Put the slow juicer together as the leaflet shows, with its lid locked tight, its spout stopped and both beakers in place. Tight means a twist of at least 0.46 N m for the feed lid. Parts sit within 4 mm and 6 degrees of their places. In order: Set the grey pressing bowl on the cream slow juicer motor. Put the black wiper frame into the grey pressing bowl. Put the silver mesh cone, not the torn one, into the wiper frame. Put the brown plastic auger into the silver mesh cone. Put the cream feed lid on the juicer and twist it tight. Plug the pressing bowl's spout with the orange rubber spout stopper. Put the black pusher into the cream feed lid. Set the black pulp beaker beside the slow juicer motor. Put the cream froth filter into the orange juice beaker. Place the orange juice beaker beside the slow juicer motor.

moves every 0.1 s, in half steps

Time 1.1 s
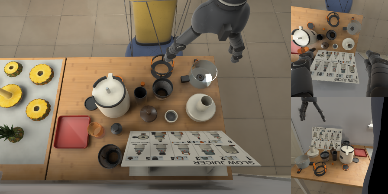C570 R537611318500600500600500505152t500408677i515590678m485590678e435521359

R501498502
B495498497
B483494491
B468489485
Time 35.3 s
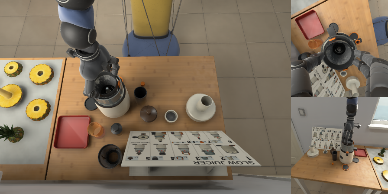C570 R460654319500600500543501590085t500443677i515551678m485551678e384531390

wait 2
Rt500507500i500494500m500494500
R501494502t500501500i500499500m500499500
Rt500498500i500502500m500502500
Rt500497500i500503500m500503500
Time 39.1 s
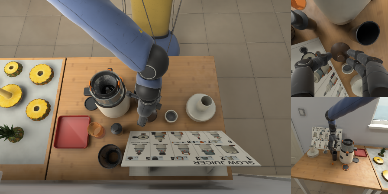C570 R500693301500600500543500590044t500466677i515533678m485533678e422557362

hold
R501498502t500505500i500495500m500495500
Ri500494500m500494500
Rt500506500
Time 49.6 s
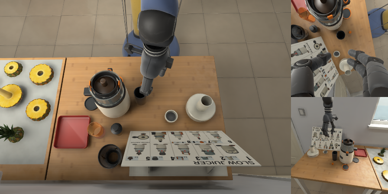C570 R507643315500600502541498591051t500462677i515536678m485536678e419525379

R609532497t500494500i500506500m500506500e584530465
R606532499498496499500t500499500i500501500m500501500e586532468
R606536501t500494500i500506500m500506500e587534470
R610538502498496499500t500499500i500501500m500501500e592536474
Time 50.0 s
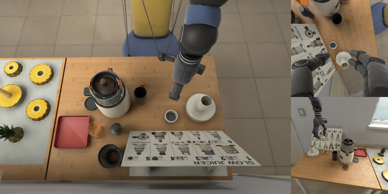C570 R527650314500600502539499592057t500460677i515539678m485539678e439530372

R610542500498496499500t500494500i500507500m500507500e594540476
R610546500498496499500t500499500i500501500m500501500e596546477
R604550500t500493500i500507500m500507500e593548480
R598556500498496499500t500499500i500501500m500501500e587550485
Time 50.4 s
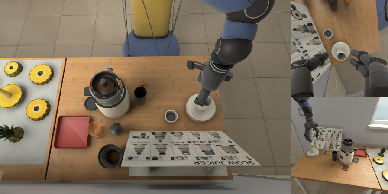C570 R552661313499600501537499593068t500454677i515544678m485544678e459539368

R579562501t500495500i500506500m500506500
R558566502
R533558501497498497500
R514544502t500498500
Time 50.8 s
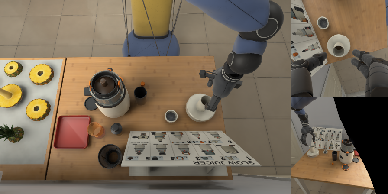C570 R562674313500600501535499594075t500451677i515548678m485548678e471549365

R502524501
hold
hold
R501498502
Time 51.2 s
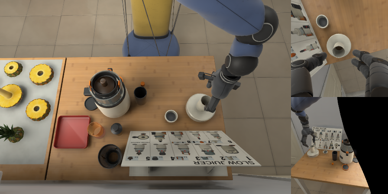C570 R562677313501600500534500594076t500450677i515549678m485549678e471551364

R501508498
R500520494
R498534493
R499544498
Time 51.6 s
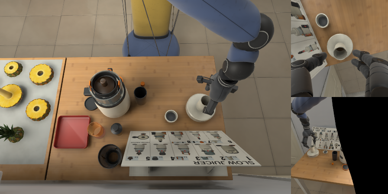C570 R562682311500600500535500594076t500450677i515549678m485549678e471554363

R499550502e513530491
R501546502e513530491
R499534502
R500522500
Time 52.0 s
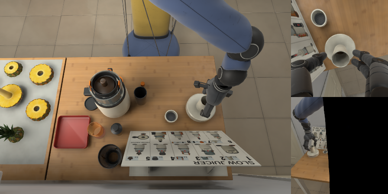C570 R562691311500600500534500594076t500450677i515549678m485549678e473559361

R498510499
hold
hold
Rt500504500i500496500m500496500
Rt500512500i500488500m500488500
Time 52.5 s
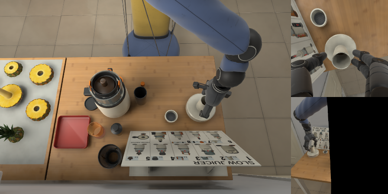C570 R561692311501600500534500594076t500450677i515549678m485549678e472560361

Rt500512500m500488500
Rt500512500i500488500m500488500
Rt500512500i500487500m500488500
Rt500512500i500487500m500487500
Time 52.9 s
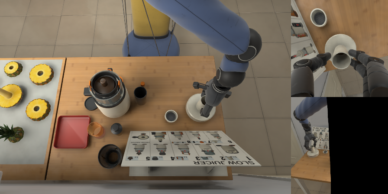C570 R562692311501600500534500594047t500465677i515534679m485534678e472560361

Rt500501500i500499500m500499500
Rt500506498i500496498m500496498
Rt500517493i500488495m500488495
Rt500527489i500479493m500480493
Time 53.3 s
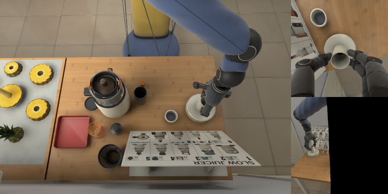C570 R561692311501600500535500594040t500469676i515531678m485531678e472560361

Rt500525490
Rt500527490i500478493m500478493
hold
hold
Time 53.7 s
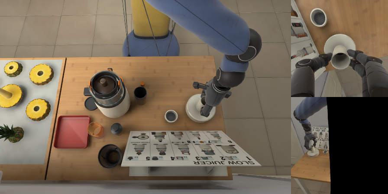C570 R562692311501600500535500594038t500470676i515531678m485531678e472560361

R499478502
R491456502
R472428503
R451412505
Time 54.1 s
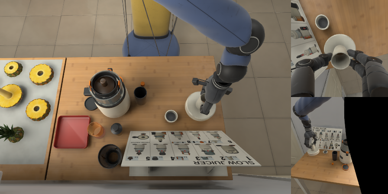C570 R558682311501600500535500594038t500470676i515531678m485531678e469555362

R434406504
R430410505e441440519
R428412507e440438523
R425410508
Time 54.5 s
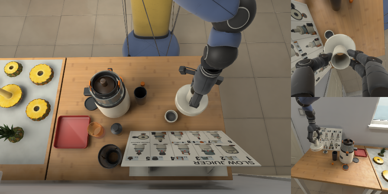C570 R543664312501600499534500594038t500470676i515531678m485531678e454541366

R419414508
R415422507
R409428506
R407428505e430456534
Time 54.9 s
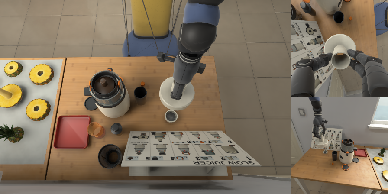C570 R525648314501600499535500594038t500470676i515531678m485531678e437530373

R407428505e436456536
R411428506e438460537
R410430508e435464538
R408432510e437466540
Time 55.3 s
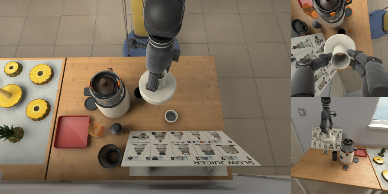C570 R506634315501600499534500594038t500470676i515531678m485531678e421521382

R409434508e441468540
R409438506e444470538
R406442503e445474541
R401446504
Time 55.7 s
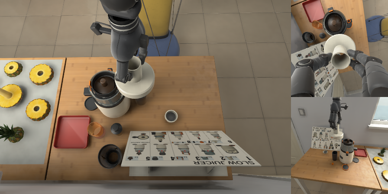C570 R486622316501600500534500594038t500470676i515531678m485531678e407514392

R395460504
R396476502501500502500
R400502501e445504524
R416520502e450512515
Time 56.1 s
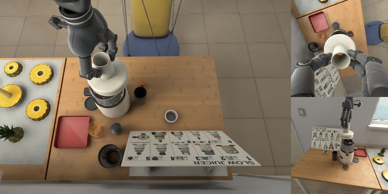C570 R466619317501600500534500594038t500470676i515531678m485531678e394513400

R448528502e466516503
R479524500
R499512502
R503502503
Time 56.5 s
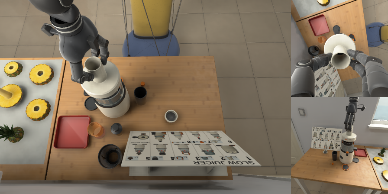C570 R459625317500600501534499594038t500470676i515531678m485531678e389515400

hold
hold
R501512504
R500528506502500501500
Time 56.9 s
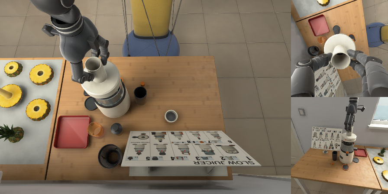C570 R459627317500600501534499594038t500470676i515531678m485531678e388516400

R500538506
R501536502
R503530505
R503520505
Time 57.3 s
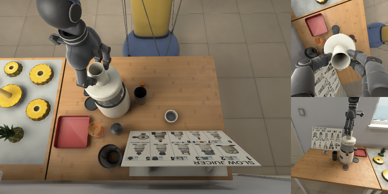C570 R459634318500600502535499594038t500470676i515531678m485531677e387520397

R501514502
R501514502
R503510503
hold
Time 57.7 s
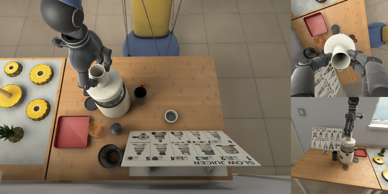C570 R459637318500600501534499594038t500470676i515531678m485531677e386522396

hold
R501496502500518500500e496504499
R501496502500534500500
R499496502500540500500
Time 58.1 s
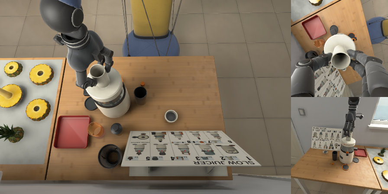C570 R459637318500600501545499589038t500470676i515531678m485531677e386522396

R499496502500540500500
R501496502500540500500
R501496504500540500500e493512496
R501496504500542500500
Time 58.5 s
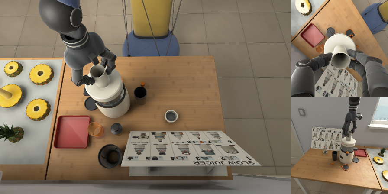C570 R458637318501600501571498570038t500470676i515531678m485531677e384525395

R501498504500542500500
R503498505500540500500
R503496505500540500500
R503496505500540500500e495510495
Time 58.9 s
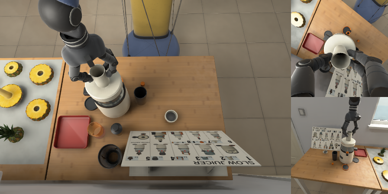C570 R458638318501600501587498549038t500470676i515531678m485531677e382527395

R503496505500540500500
R503496505500540500500
R501496502500540500500
R501496502500540500500
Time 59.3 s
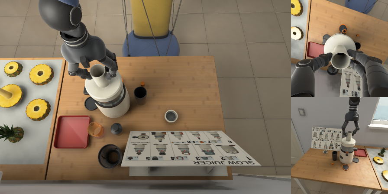C570 R458638319501600500598499518038t500470676i515531678m485531677e380529394

R501496502500540500500e497510495
R501496504500540500500
R503496505500540500500
R503496505500540500500e508490502
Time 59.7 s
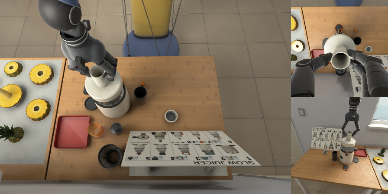C570 R458638319502600500599498489038t500470675i515531678m485531677e379531394

R503496503500540500500e515478506
R503496503499536502500
R503496503500528500500
R503498503500522500500
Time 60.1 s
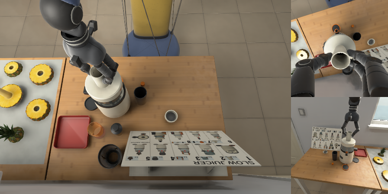C570 R458638319501600500595499467038t500470676i515530678m485531677e381528395

R503498503500520500500
R503498503500514500500
R503498503500510500500
R503498503500508500500
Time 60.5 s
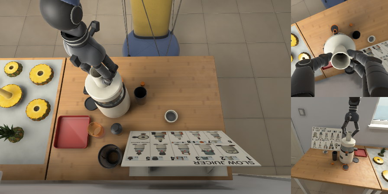C570 R458638319501600500592499460038t500470676i515530678m485531677e380529394

R503498503500508500500
hold
R503498503500506500500
R503498503500508500500
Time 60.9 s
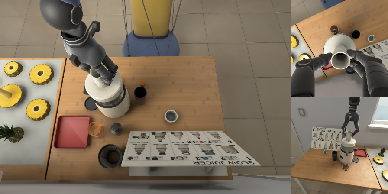C570 R458638319501600500591499458038t500470676i515530678m485531677e380529394

R503498503500508500500
R503498505500508500500
hold
R503498503500506500500
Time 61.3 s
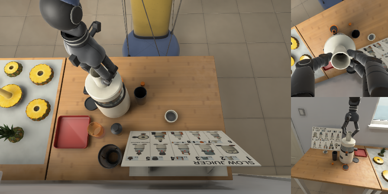C570 R458638319501600500589499455038t500470676i515530678m485531677e380530394

R503498503500508500500
R503498503500512500500
R501496502500500500500
hold
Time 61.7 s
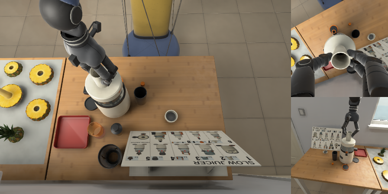C570 R458638319501600500589499454038t500470676i515530678m485531677e379530394

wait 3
R503498503t500523492i500480494m500480494
Rt500511497i500491498m500491498
Rt500499500i500501500m500501500
Rt500498500i500502500m500502500
Rt500497500i500503500m500503500
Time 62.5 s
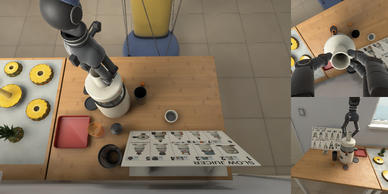C570 R458638319501600500589499454043t500467676i515532678m485533678e379530394

Rt500497500i500504500m500503500
Rt500490500i500510500m500510500
Rt500489500i500510500m500510500
Rm500508500
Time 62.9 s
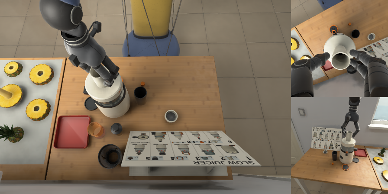C570 R458638319501600500589499454061t500458676i515541678m485542678e379530394

Rt500496501
Rt500498501
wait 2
R501478502
R504458501e507480510
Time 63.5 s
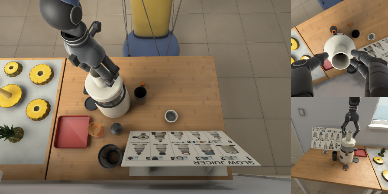C570 R458637319501600500589499454066t500455677i515543678m485543678e379530394

R508440500e525450523
R512434503t500501500i500499500e532444526
R523440515t500504499i500497500m500497500e526458520
R537460531499500502500t500503500
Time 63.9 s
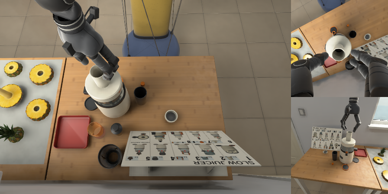C570 R460626319501600500589499454066t500455677i515543678m485543678e384519400

R552492546498500501500t500507499i500495500m500495500
R565522556498498501500t500502500i500498500m500497500
R567550556t500505500i500496500m500497500e515516475
R563568551499500502500t500510499i500492499m500492499e517524467
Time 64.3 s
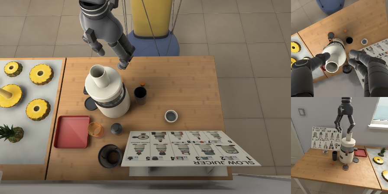C570 R472628329500600498589499454056t500461676i515539678m485539678e388519398

R551582541498500501500t500502500i500498500m500498500e515534463
R541590532t500507499i500494499m500494499e509544459
R536596527498498499500t500497501i500501501m500500501e512548456
R534604526t500499501i500499501m500498501e518554451
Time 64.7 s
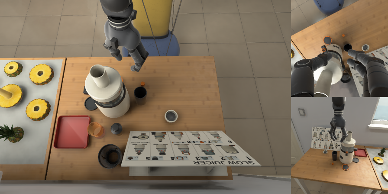C570 R481645336499600497589500455045t500467676i515534678m485534677e392526389

R533608524498500501500t500498501e520556450
R530606521t500501500i500497500m500498500e522558450
R528604520498500501500t500505499i500496499m500497499e522560452
R523602521496498499500t500503500m500497500e521562456
